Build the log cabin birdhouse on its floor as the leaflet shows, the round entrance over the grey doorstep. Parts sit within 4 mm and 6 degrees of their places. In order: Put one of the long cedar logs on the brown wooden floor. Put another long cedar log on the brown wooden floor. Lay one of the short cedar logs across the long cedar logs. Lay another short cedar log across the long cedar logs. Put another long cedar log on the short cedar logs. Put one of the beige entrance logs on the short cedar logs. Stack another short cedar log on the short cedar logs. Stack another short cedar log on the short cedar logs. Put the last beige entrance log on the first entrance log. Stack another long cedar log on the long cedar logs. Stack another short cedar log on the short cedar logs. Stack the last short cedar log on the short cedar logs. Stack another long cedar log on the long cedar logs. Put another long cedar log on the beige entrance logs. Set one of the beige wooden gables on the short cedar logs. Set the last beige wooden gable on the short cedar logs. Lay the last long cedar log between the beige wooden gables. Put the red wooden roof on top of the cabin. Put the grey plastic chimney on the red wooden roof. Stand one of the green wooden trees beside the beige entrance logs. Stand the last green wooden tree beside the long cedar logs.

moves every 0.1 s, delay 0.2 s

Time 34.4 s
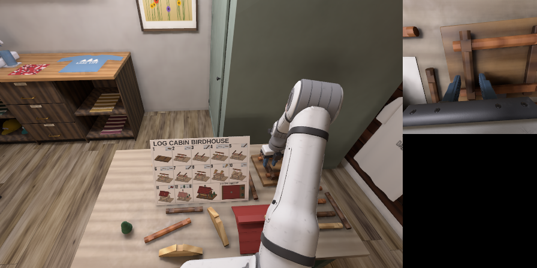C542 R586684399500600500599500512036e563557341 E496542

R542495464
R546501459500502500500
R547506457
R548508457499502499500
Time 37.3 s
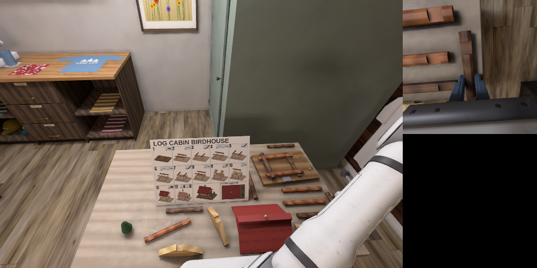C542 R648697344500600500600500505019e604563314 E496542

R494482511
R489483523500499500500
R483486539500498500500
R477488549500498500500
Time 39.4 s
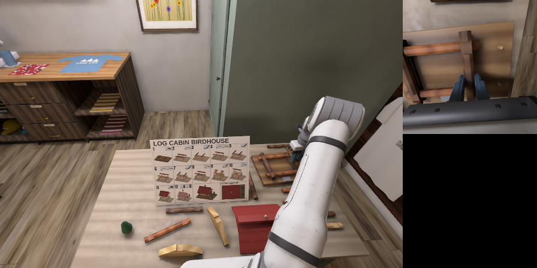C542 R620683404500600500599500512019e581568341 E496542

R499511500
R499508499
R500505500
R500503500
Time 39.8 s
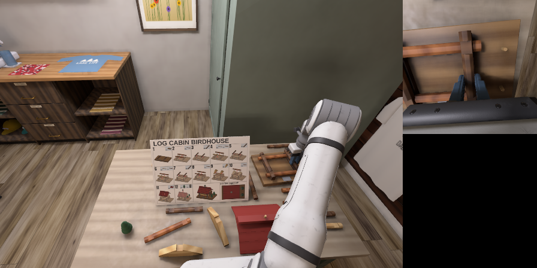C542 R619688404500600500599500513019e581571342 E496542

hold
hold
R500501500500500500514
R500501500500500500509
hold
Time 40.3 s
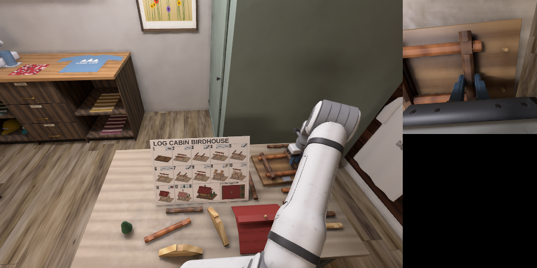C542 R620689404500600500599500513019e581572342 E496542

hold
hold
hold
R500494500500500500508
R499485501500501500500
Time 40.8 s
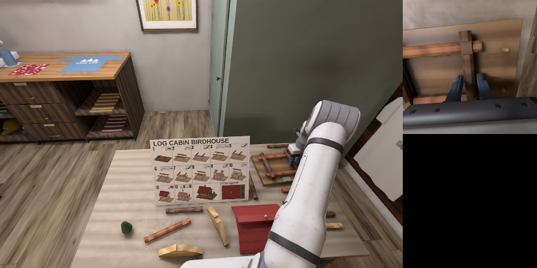C542 R620689404500600500599500513028e581572342 E496542

R492478504500504500500
R481476510500509500500
R467482518500515500500
R454489525500522500500
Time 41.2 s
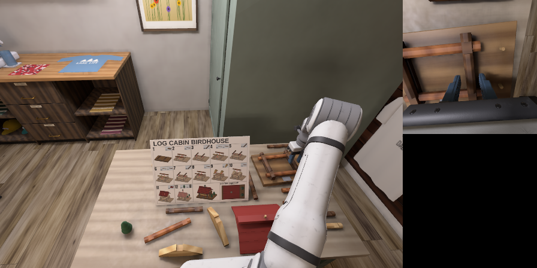C542 R618684405500600500599500510036e580569342 E496542

R446496528500527500500
R443499528500530500500
R442502524500532500500
R441504521500533500500
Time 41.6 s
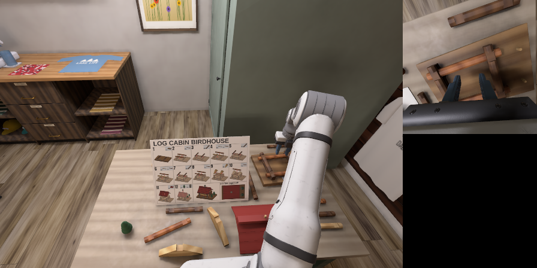C542 R601679414500600500598500481036e570566345 E496542

R440505516500533500500
R440506510500533501500
R439507502501533501500
R438509496501533500500
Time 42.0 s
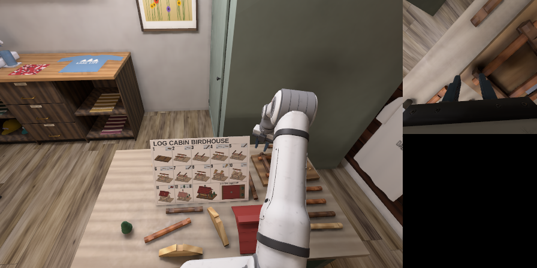C542 R576680424501600499579499438036e557567350 E496542

R436510490500532500500
R436511487500530501500
R441510487500526501500
R449510489500521500500
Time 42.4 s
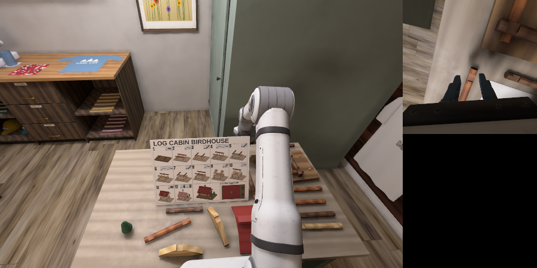C542 R550684423501600500542499409036e543566352 E496542

R463509493500515500500
R478509496500509501500
R490506498500505501500
R496503499
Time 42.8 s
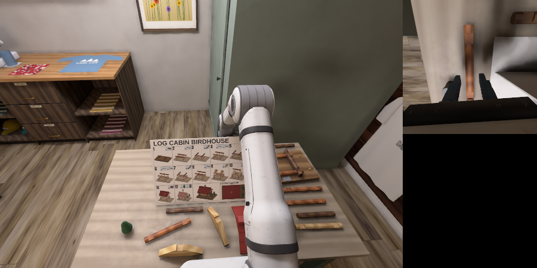C542 R529688419501600500512500401036e531565352 E496542

hold
hold
hold
hold
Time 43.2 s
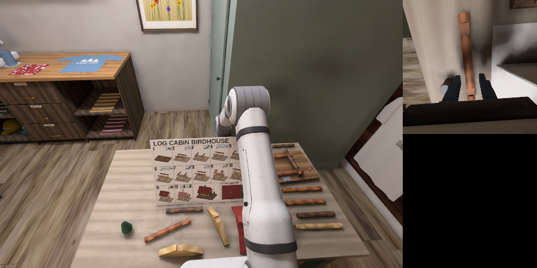C542 R526690418500600500507500400036e530566352 E496542

R501504500
R502510501
R501514501
R500514501
R499511500
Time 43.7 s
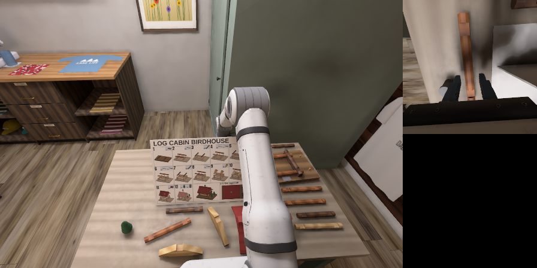C542 R526692419500600500508500400036e530567353 E496542

R500508500500501500474
hold
R500501500500500500500
hold
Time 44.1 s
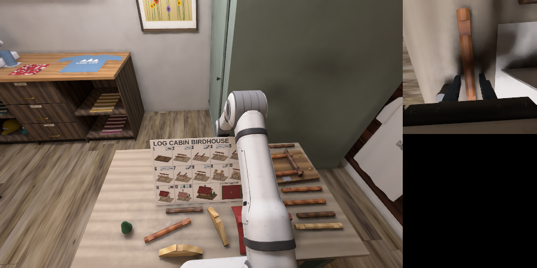C542 R526697419500600499507499400035e530571355 E496542

hold
hold
R500499500
R501492500
R502483501
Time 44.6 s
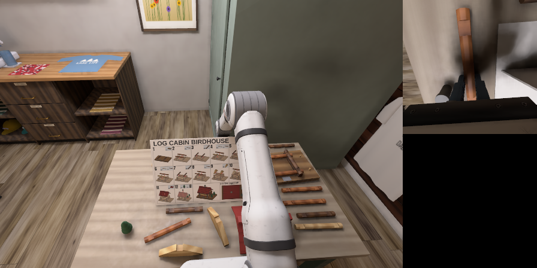C542 R526697419500600499507499400019e530571355 E496542

R506473500
R511467500
R523467499500499500500
R534472499
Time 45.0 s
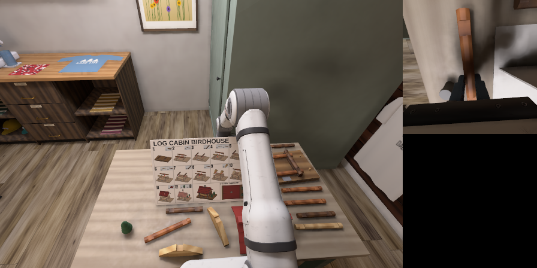C542 R527691419500600500507500400019e530567353 E496542

R544481500500499500500
R551488500
R556494500500499500500
R558498499500498500500
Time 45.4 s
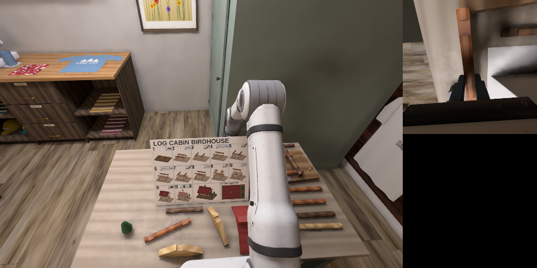C542 R540679419500600500508500400019e538560349 E496542

R559501498
R560501498500499499500
R560501497500499499500
R557500497
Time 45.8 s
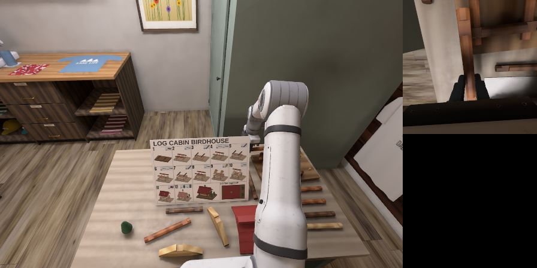C542 R564678418499600500510500401019e551561348 E496542

R549502497500499500500
R538502498
R525504499500499499500
R515504500
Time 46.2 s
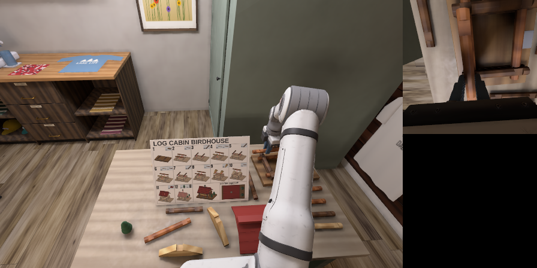C542 R588679417499600500512500401019e563564347 E496542

hold
R502500500
hold
hold
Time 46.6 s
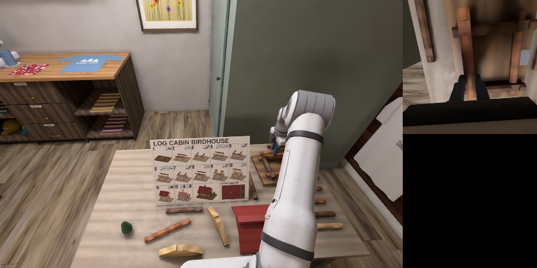C542 R595680417500600500513500401019e567567347 E496542

R499506500
R499512500
R499513500
R500510500
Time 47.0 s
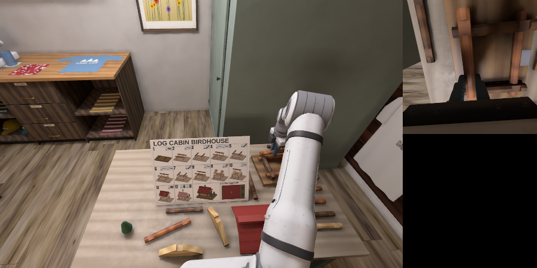C542 R595682417500600500513500401019e567567347 E496542

R500507500
R500505500
R500503500
hold
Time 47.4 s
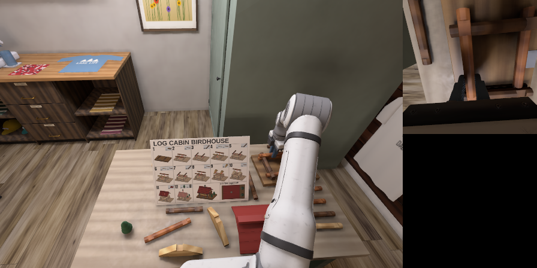C542 R595686417500600500513500401019e567570348 E496542

hold
R500500499500500500517
hold
hold
hold
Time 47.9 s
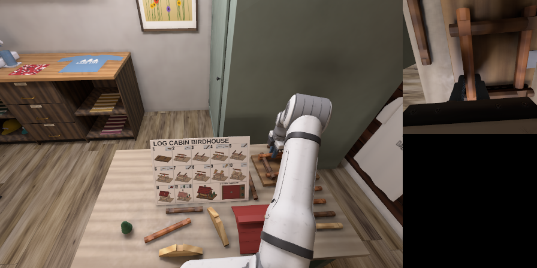C542 R595686417500600500513500401019e568570349 E496542

R500500500
hold
R500496500
R500490500
R499479500
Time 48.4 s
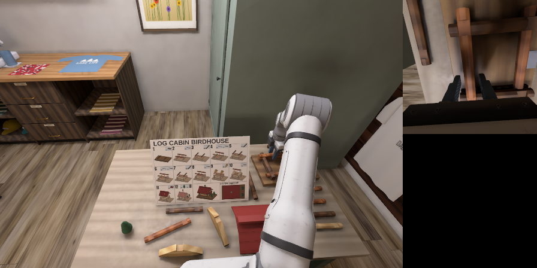C542 R595686417500600500513500401036e568570349 E496542

R499468500
R500463501
R500466500
R500474500
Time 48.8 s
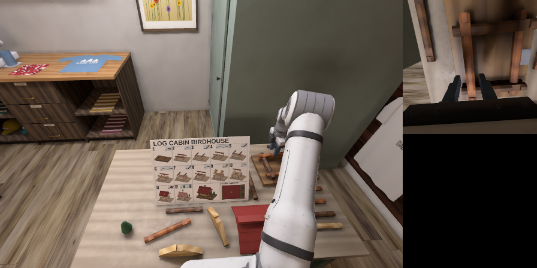C542 R595678417500600500513500401036e566566346 E496542

R500483500
R500491500
hold
hold
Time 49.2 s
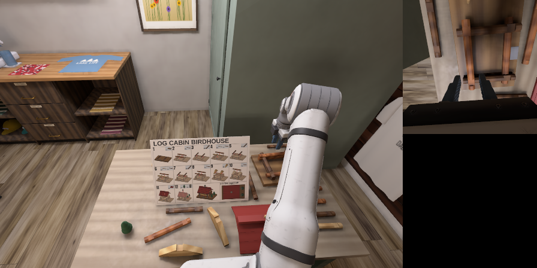C542 R595667417500600500513500401036e565560343 E496542

hold
B503500504
B511500514
B519500527
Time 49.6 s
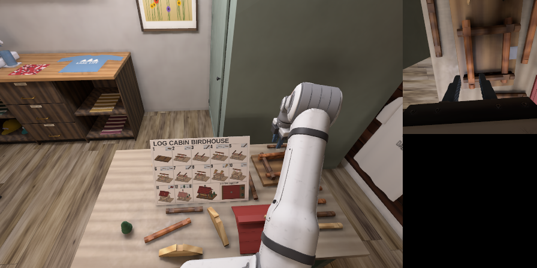C542 R595666417500600500513500401036e565560343 E496542

B522501536
R499500501 B519501535
B510502524
hold
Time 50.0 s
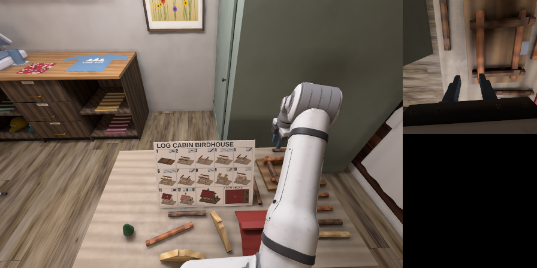C542 R595667417500600500513500401036e565560342 E496542

R502499497
hold
hold
hold
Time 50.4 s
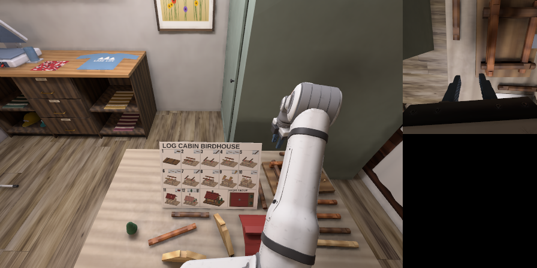C542 R595666417500600500513500401036e565560343 E496542

hold
R493495499 B500500500
R483490499
R465489498500501501500
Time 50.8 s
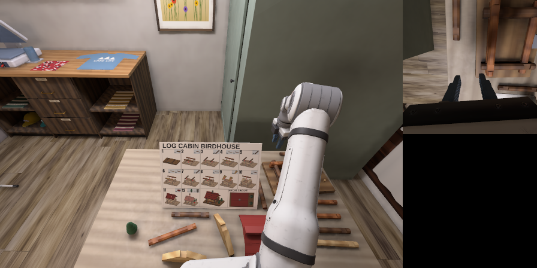C542 R595666417500600500513500401036e565560343 E496542

R449490496500501502500
R439492496500501503500
R437492495500501503500
R437493494499501503500
